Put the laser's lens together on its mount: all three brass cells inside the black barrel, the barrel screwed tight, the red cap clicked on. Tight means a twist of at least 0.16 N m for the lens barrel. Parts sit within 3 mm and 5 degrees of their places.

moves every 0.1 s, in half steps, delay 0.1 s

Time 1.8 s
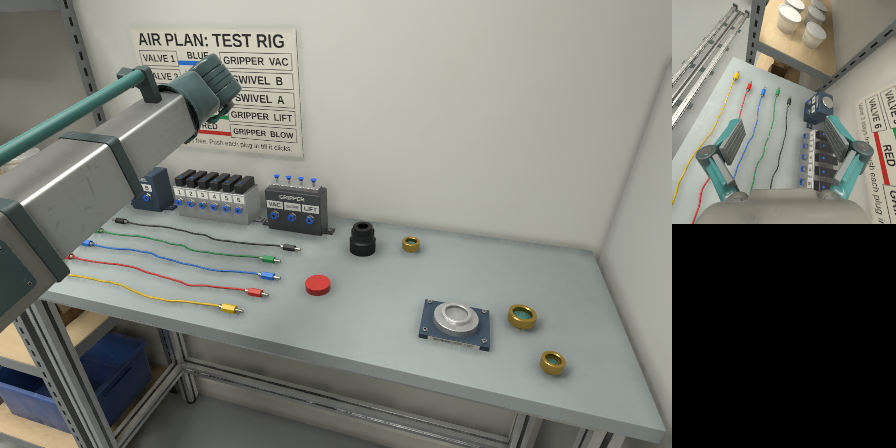C529 R405561440422554532509460591096e441535399

hold
R508502496498502499500
R522504493494506498500
R546510484485514495500
R574516475477522492500
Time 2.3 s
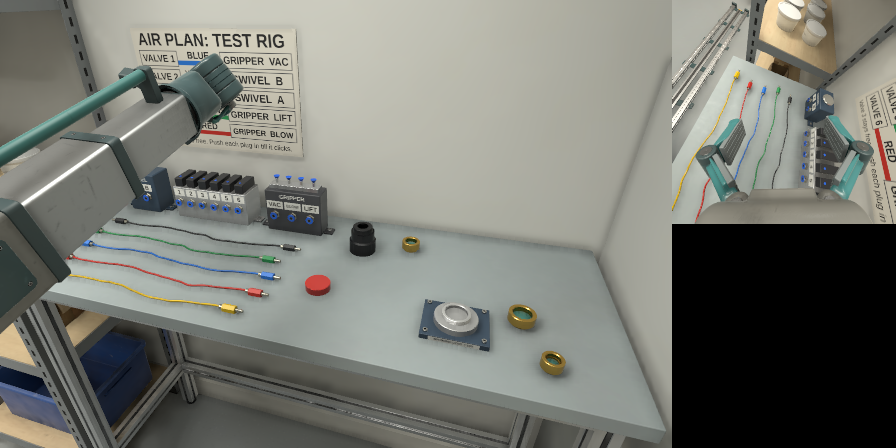C529 R407561439423555532510461592096e442535398

R598522468472530490500
R612524462468536489500
R620526459466540488500
R622526457467542486500
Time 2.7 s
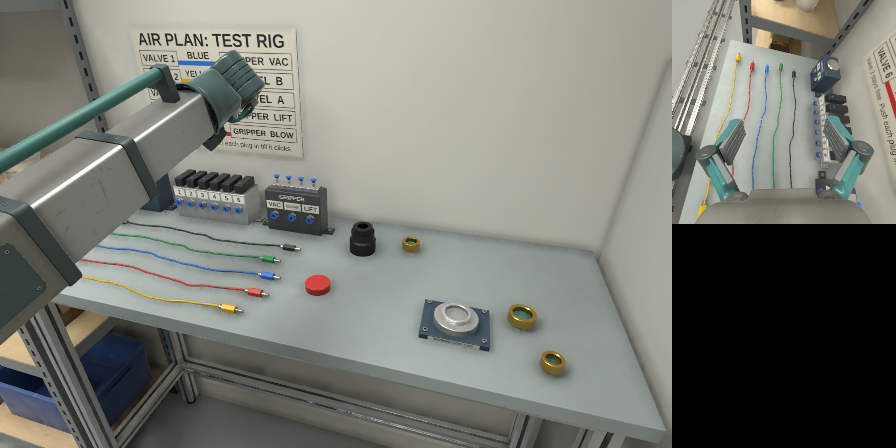C529 R423565434432565535525476594096e450534393

R622526457470544488500
R624524458472544488500
R624524458474546489500
R624524458474548489500
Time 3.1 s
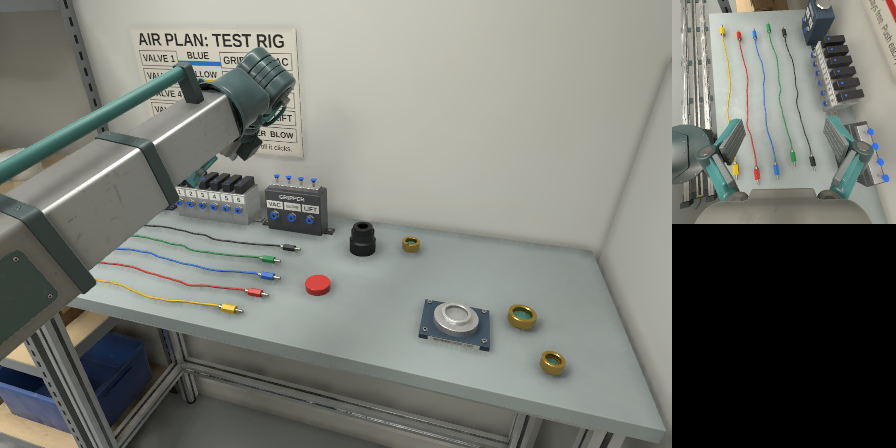C529 R447569426448576538550491586096e464532384

R622526457476548490500
R622526457479550488500
R624526458482550490500
R624526458484552490500
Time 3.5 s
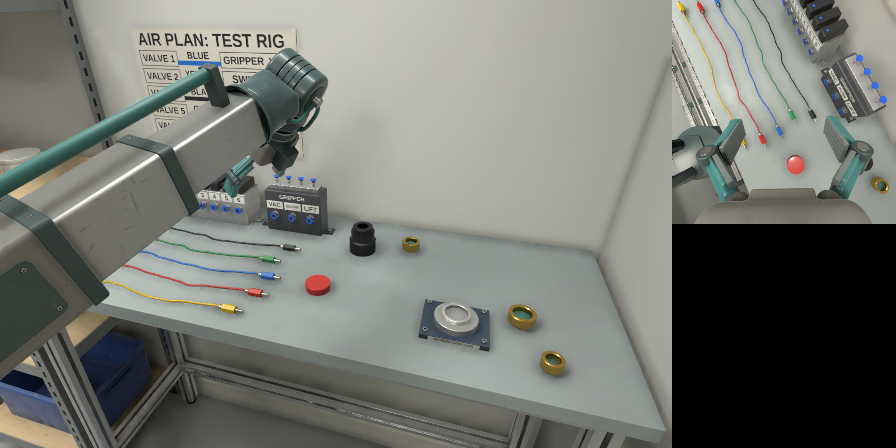C529 R465573420461583541569497572096e471532378

R624526458486552491500
R624524458489552490500
R624524458491554490500
R624524458494554492500
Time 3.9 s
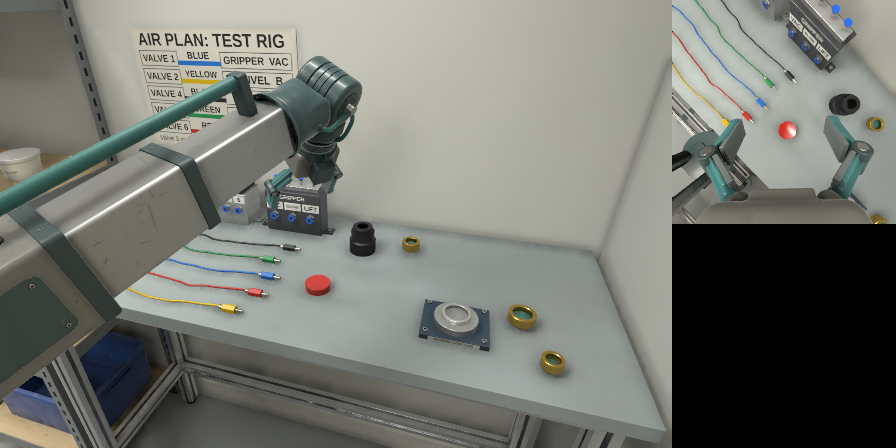C529 R485577413478588543587498549096e481533371

R625524456496554492500
R625524456498554493500
R624524458501554492500
R624524458503554492500
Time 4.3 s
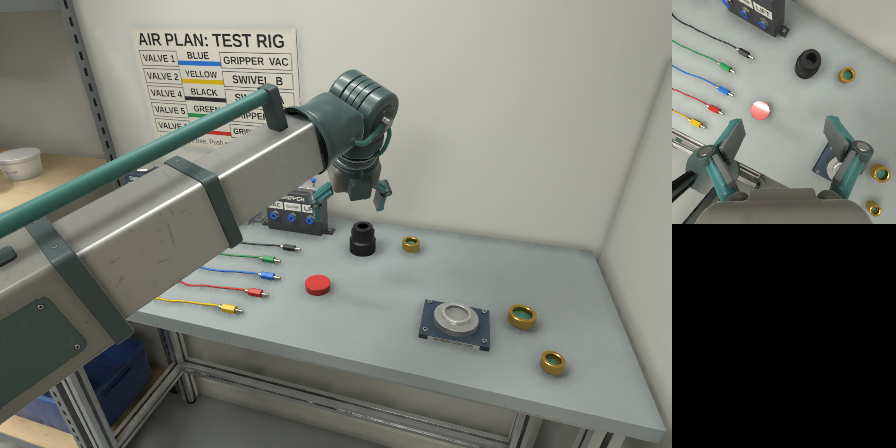C529 R506581406495589545598495519096e490535364

R624524458505554491500
R622524457507554492500
R623524456511552493500
R622524457513552494500
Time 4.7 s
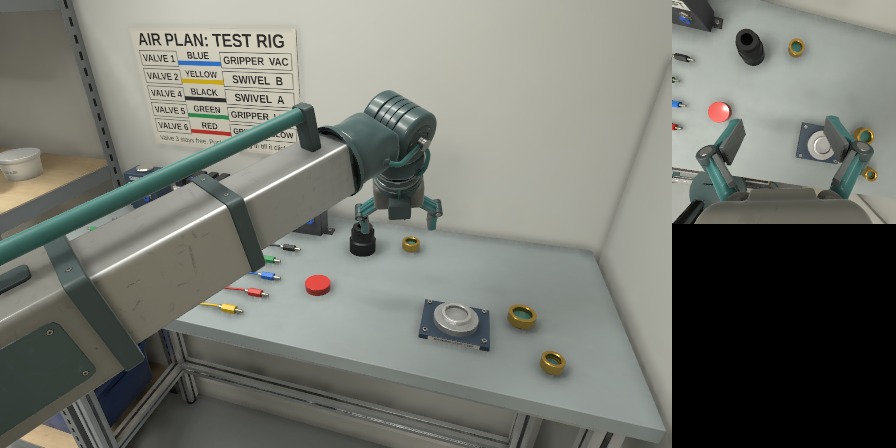C529 R530586398516587547598491484096e502541356

R624524458515552494500
R624522458517552493500
R624524458519550494500
R625524456522550493500
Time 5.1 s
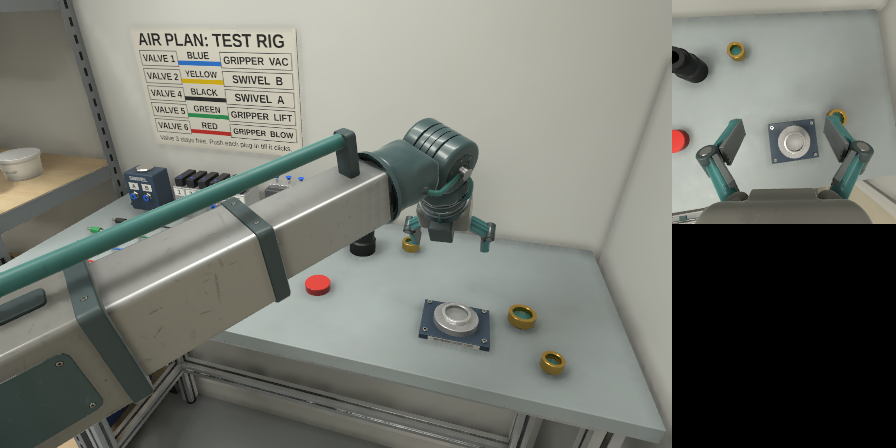C529 R548589392530583548591491459096e509545351

R622528457523548493500
R618536458525546494500
R603544464525540496500
R582552471520532496500
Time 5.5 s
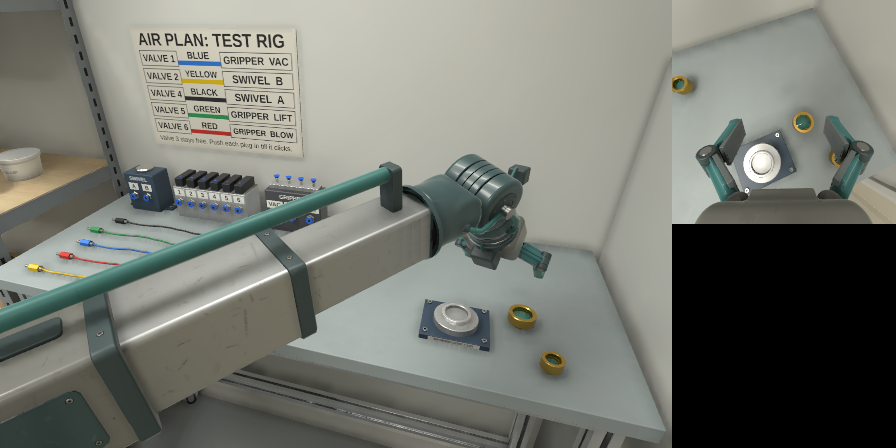C529 R570595384547574548574497433096e522555344

R555550481514522496500
R531544490
R515528494
R505516498
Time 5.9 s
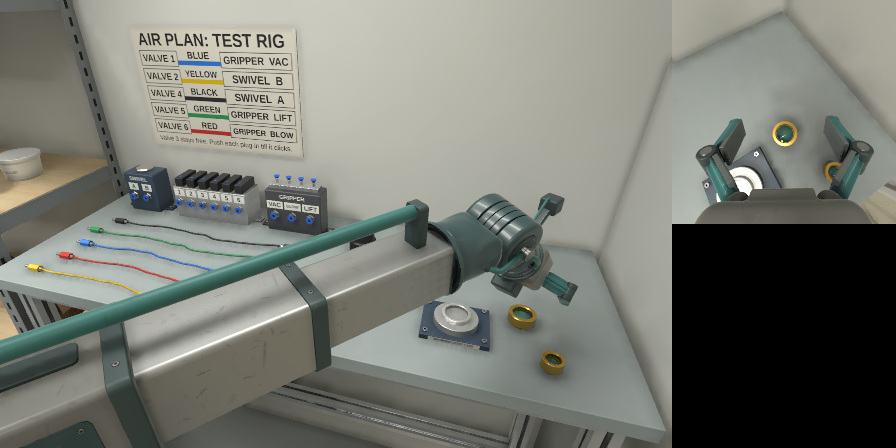C529 R577602382552570548567500426096e526562342

hold
hold
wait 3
R496512499500500500486
R492528497500500500470
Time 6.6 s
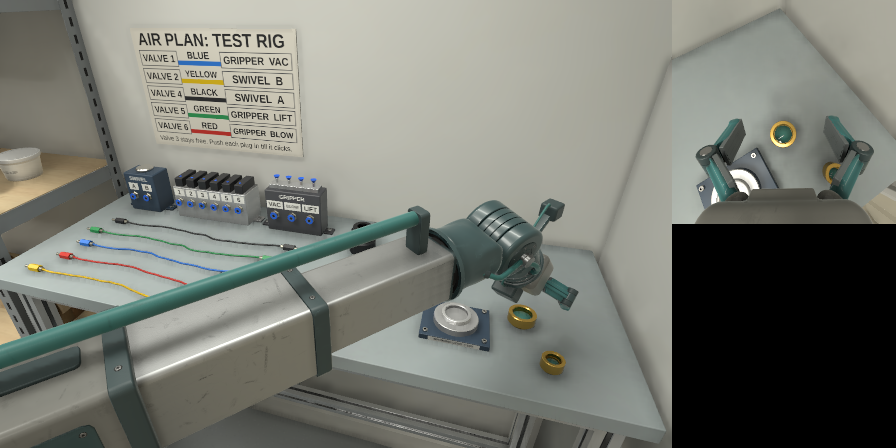C529 R578604382553570548567500426096e526564342

R491550497
R491562497500500500472
R492560497
R496544499
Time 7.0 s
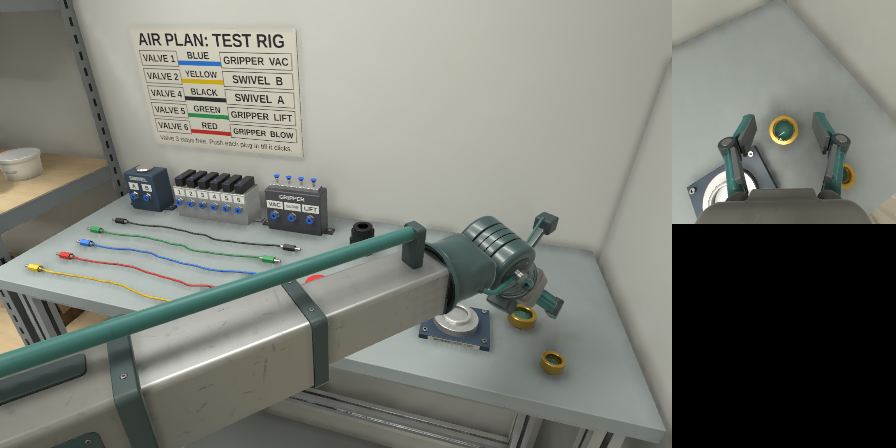C529 R576610381553570548567500426065e525570342

R498526499
hold
hold
R500502500500500500471
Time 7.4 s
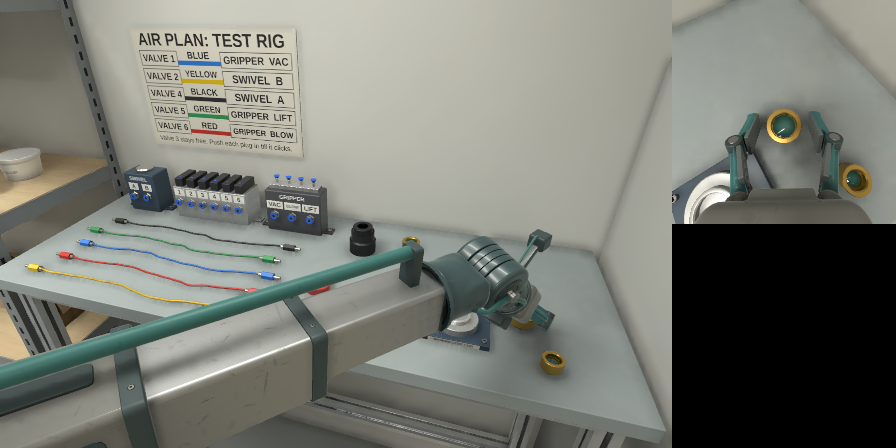C529 R576616381553570548567500426062e524575342

hold
hold
hold
hold
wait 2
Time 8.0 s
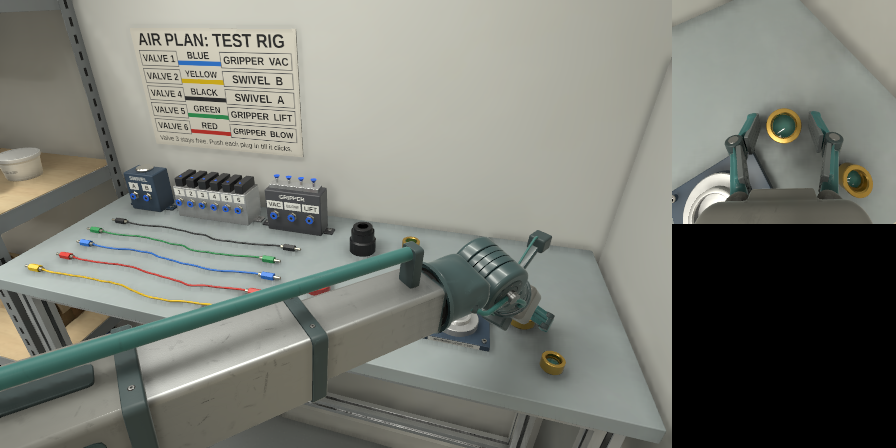C529 R576616381553570548567500426060e524575342

hold
hold
hold
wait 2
R500488500
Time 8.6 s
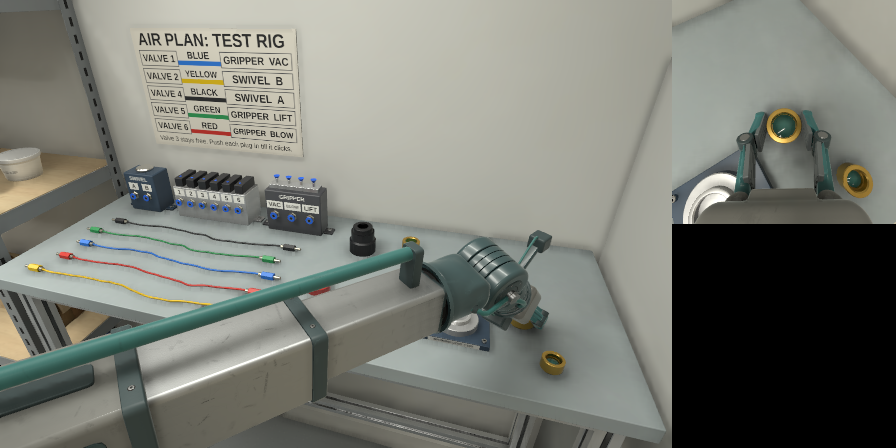C529 R576616381553570548567500426043e524575342

R497476501
R487454500
R471440498500498500500
R440442496500496500500
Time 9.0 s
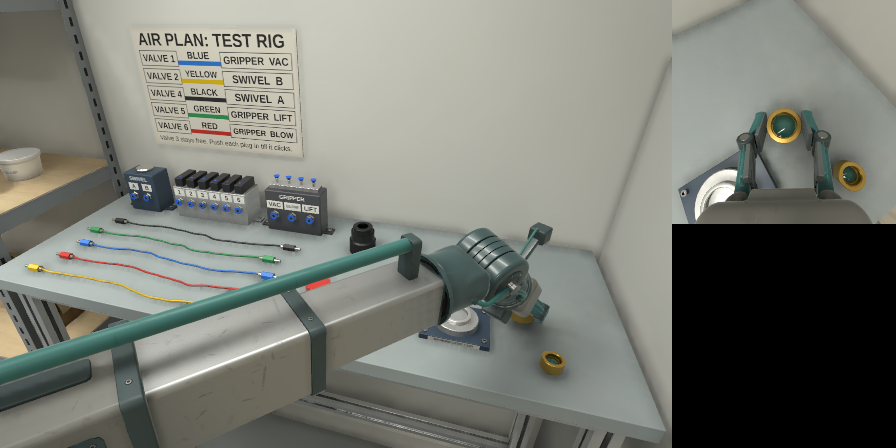C529 R575612381553570548567500426043e524572342

R412454497500494500500
R396472496502492501500
R392488495502492501500
R405500495500492500500
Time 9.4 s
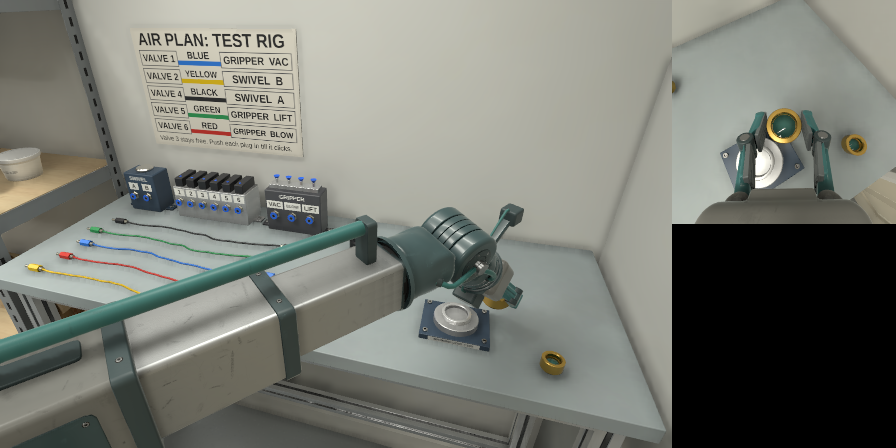C529 R561604381551570550570500428043e513565340

R423508497500494500500
R448512499500496500500
R469514498
R484510499
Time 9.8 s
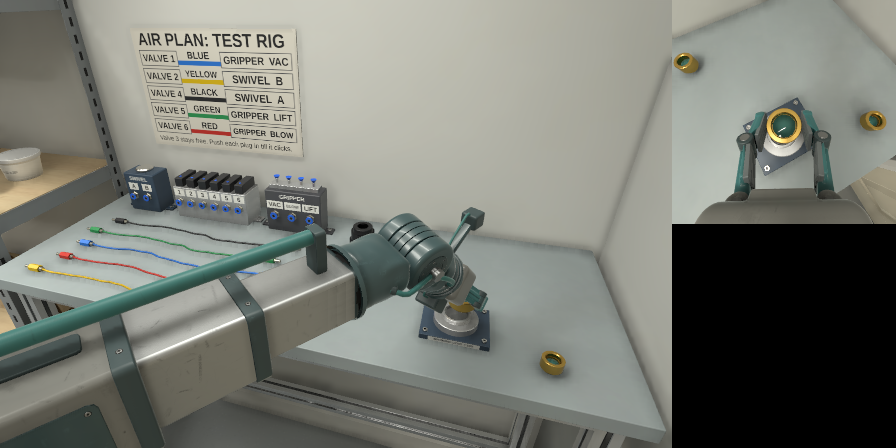C529 R548606380549570551572500431043e499566337

hold
hold
R500500500
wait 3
R500504500
R503510499
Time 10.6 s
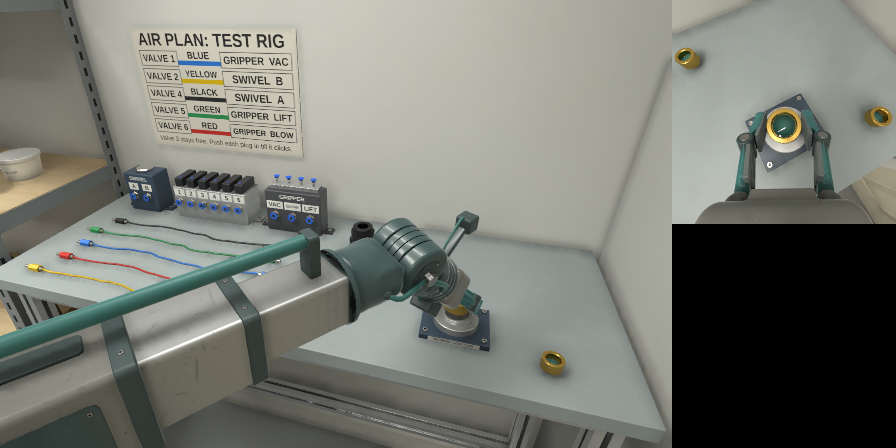C529 R547607380549570552572500431043e499567337

R503514499
R501514498
R500512500
R500510500
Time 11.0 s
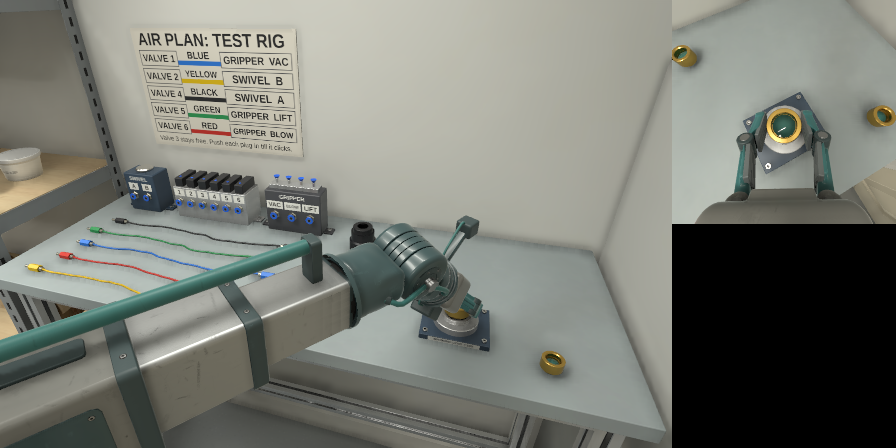C529 R548609380549570552572500431043e499568337

R500508500
hold
hold
R500502500500500500517
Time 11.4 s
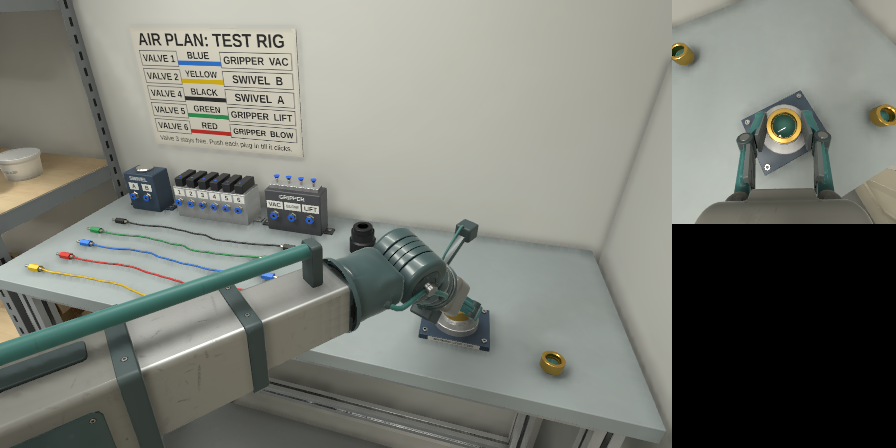C529 R548610380549570552572500431043e499570337

hold
hold
hold
hold
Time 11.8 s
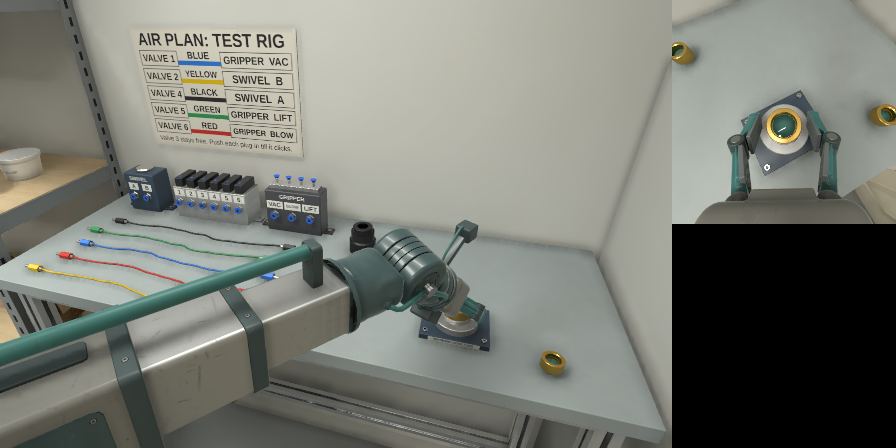C529 R548610380549570552572500431060e499570337

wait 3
R500488500
R499474502
R499450510500498500500
R495434526500496500500
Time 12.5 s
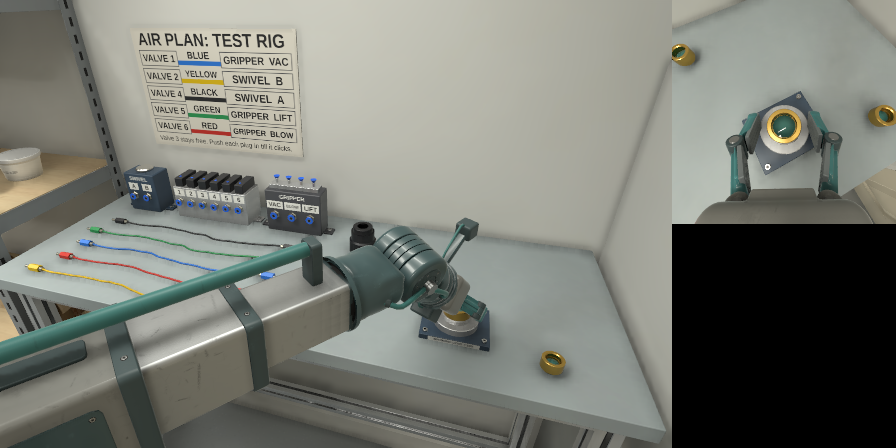C529 R548609380549570552572500431061e499568337

R491434556500492500500
R487446588500490500503
R484468613500488500500
R484482628500486500500
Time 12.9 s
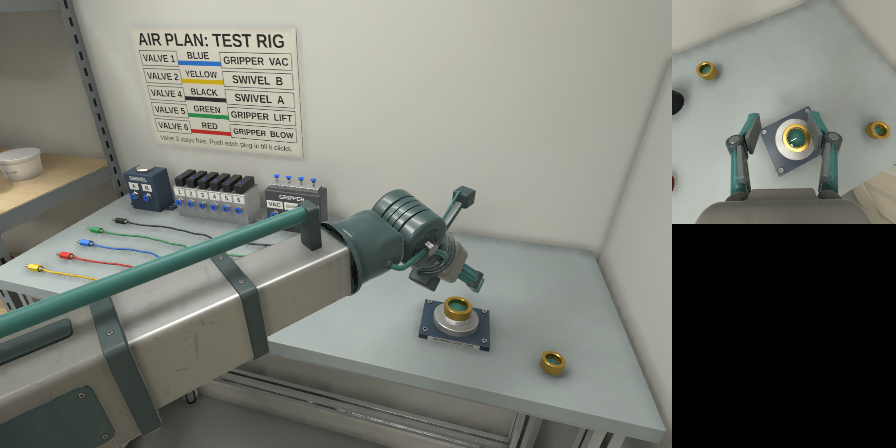C529 R546598390547570554575500434062e499559347

R482494631500484500500
R481498635500484500500
R479502635502484501500
R480508633503486499500
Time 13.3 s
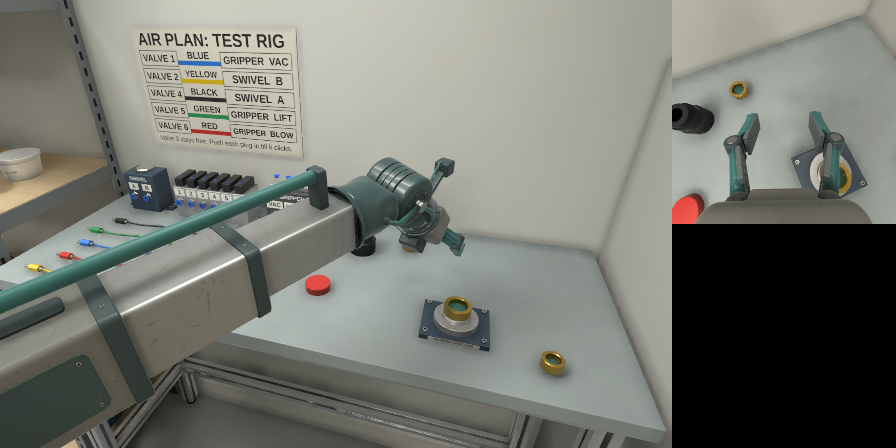C529 R543596412542570557580500441063e501558365

R482520627503486499503
R483534617503486499500
R488546591
R491554563500492500500
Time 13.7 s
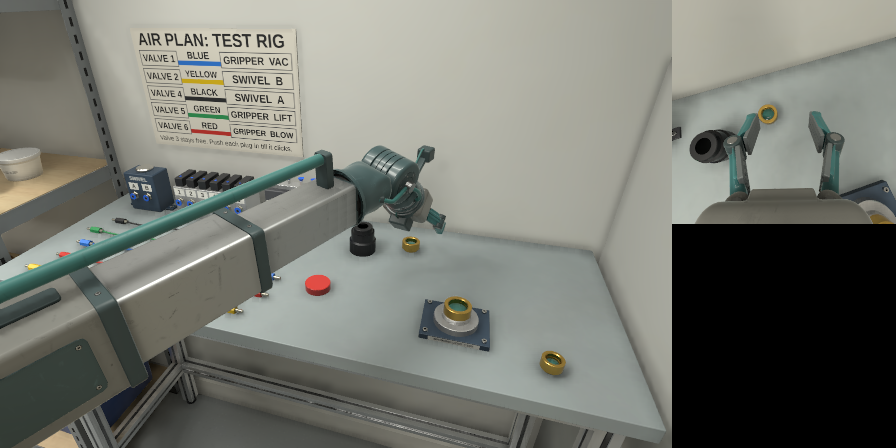C529 R540599430539570561584500446064e501560378

R495548534
R497536516
R498522506
hold
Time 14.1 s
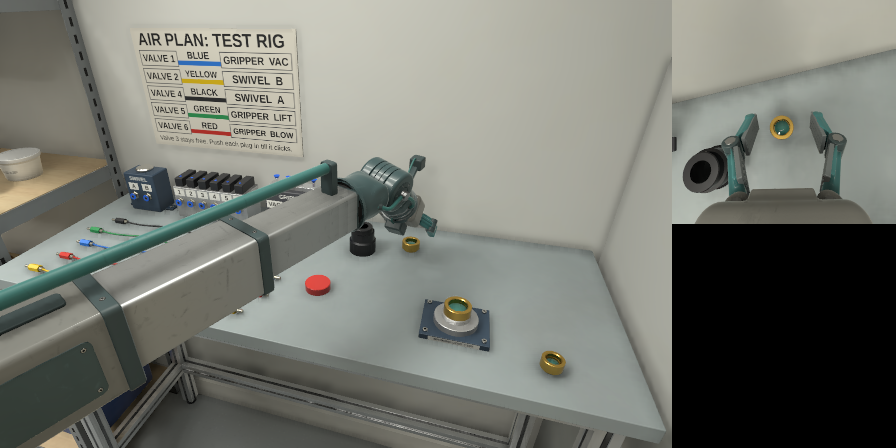C529 R539607439537570562586500449066e502567385

hold
hold
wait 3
R500506500
R499516502500500500493
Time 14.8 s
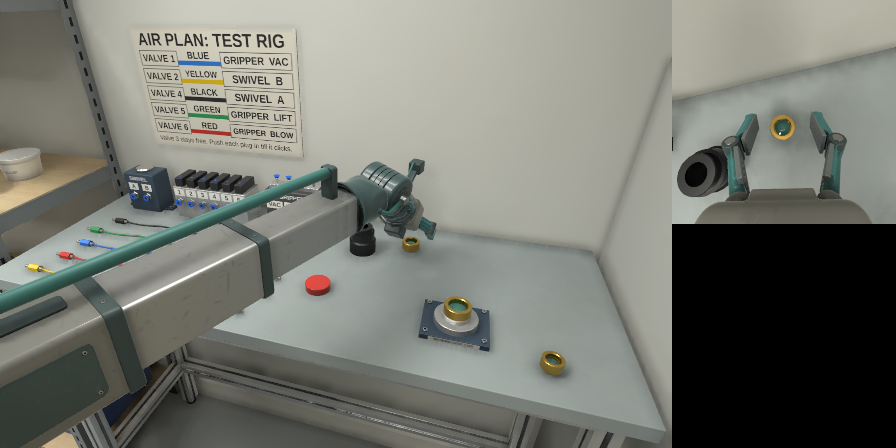C529 R539609439536570562586500449067e502569385

R499528504
R499534504500500500490
R499532504
R497526501
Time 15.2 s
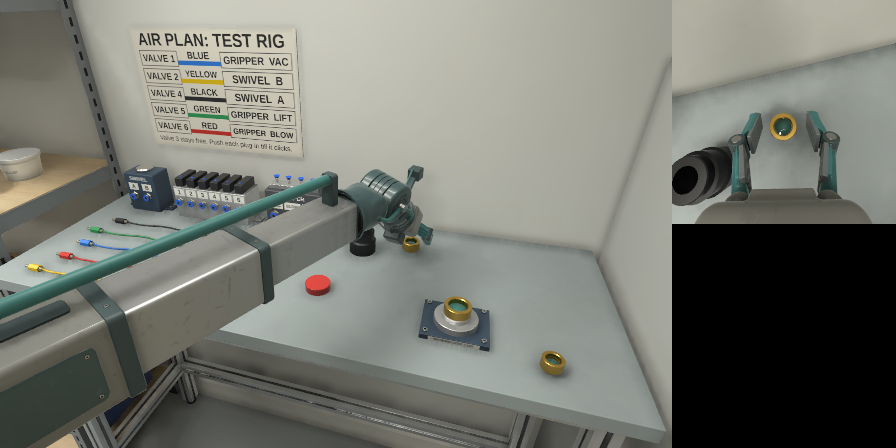C529 R539614439536570562586500449057e501573386

hold
hold
hold
R500500500500500500471
hold
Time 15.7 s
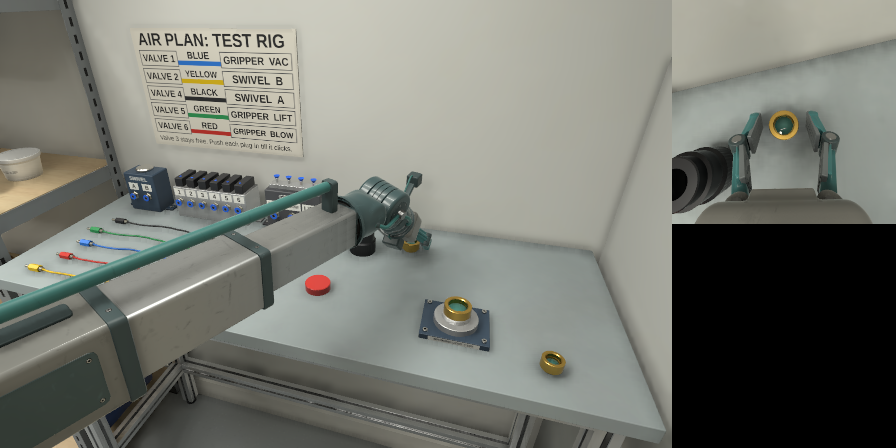C529 R539615439536570562586500449057e501574386

hold
hold
hold
hold
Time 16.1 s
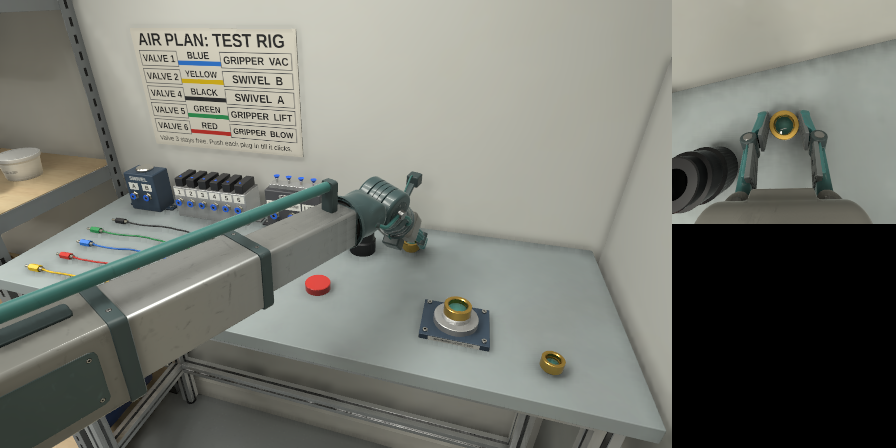C529 R539615440536570562586500449038e501574386

hold
hold
R500488500
R501472496
R504448476500502500500
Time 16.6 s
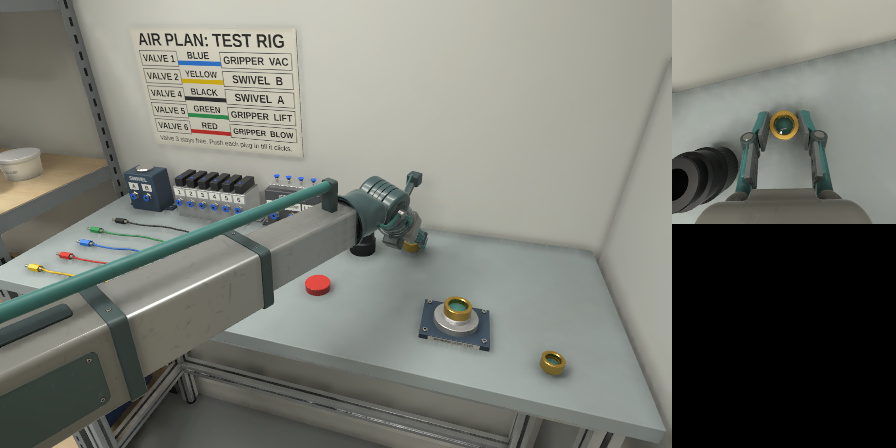C529 R539614439536570562586500449038e501573386

R507434449500506500500
R512438415500510500500
R517452389500512500500
R518470373500514500500
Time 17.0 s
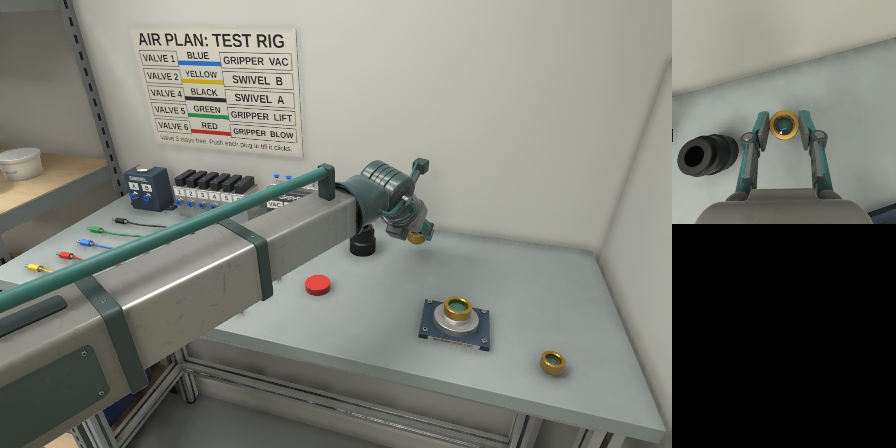C529 R540605430538570560584500446038e501566380

R519480365500514500500
R518484362500516500500
R520488361500516500500
R520490363500516500500
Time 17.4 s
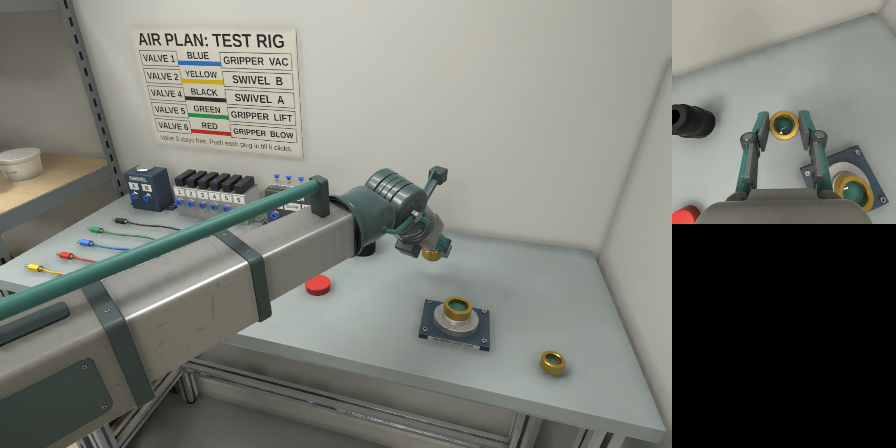C529 R543601408543570557580500440038e500562361

R519494369500514500500
R516498385500514500500
R514502403500512500500
R509508431
